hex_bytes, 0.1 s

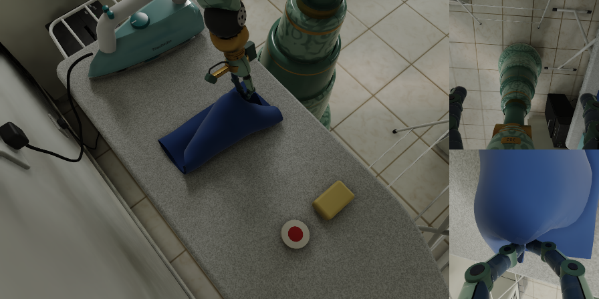R 46 589 338, 24 92 -30, -59 39 71, 0, tips 0 -4 98, 0 6 98. L 468 299 416, 0 100 0, -77 0 -63, 83, tips 0 50 96, 0 -49 97. Camera 1533, 1 94 35, 100 -1 0

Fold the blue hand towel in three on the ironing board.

81A75981A7CC80E818FFF800800800800800800800800800800800800000800800800800800800
